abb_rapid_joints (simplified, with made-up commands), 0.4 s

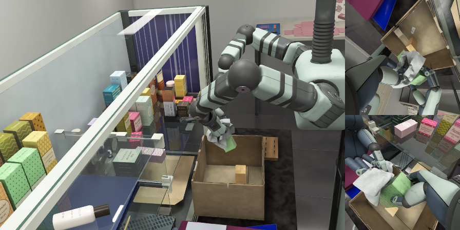R joints 110 36 67 117 44 -4 -2, 417 -23 349, -47 44 -77, 88 19 -43, 38, tips 13 15 104, 18 66 105, 3 66 105, -11 66 102. L joints 129 24 31 107 0 -47 121, 425 27 388, 0 -94 -35, 55 -29 78, 0, tips 8 -39 103, 18 -39 105, 3 -45 108, -10 -38 102. Torso joints 824. Base. Camera 269 1230 1093, 24 -85 -46, -97 -21 -11
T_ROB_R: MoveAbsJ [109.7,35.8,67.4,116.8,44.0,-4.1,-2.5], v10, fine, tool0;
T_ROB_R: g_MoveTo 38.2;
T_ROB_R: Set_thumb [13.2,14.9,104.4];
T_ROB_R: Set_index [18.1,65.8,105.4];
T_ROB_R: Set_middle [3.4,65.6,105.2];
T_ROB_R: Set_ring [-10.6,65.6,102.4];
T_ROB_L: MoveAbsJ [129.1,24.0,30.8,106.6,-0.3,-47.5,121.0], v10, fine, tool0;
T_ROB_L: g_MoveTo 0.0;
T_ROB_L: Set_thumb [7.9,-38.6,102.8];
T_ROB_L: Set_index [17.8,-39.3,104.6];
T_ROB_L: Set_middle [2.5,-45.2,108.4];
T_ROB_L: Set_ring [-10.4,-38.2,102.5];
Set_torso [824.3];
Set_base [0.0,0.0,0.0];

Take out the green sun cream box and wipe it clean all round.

T_ROB_R: MoveAbsJ [109.7,35.8,67.4,116.8,44.0,-4.2,-2.4], v10, fine, tool0;
T_ROB_R: g_MoveTo 23.2;
T_ROB_R: Set_thumb [15.1,46.1,94.3];
T_ROB_R: Set_index [17.4,46.2,101.3];
T_ROB_R: Set_middle [3.7,54.2,102.3];
T_ROB_R: Set_ring [-10.4,61.9,102.0];
T_ROB_L: MoveAbsJ [128.6,23.6,31.2,106.5,-0.3,-47.0,121.3], v10, fine, tool0;
T_ROB_L: Set_thumb [16.0,-64.2,88.7];
T_ROB_L: Set_index [15.3,-23.6,96.3];
T_ROB_L: Set_middle [4.5,-29.1,99.5];
T_ROB_L: Set_ring [-10.4,-38.4,102.4];
Set_base [0.0,0.1,0.0];
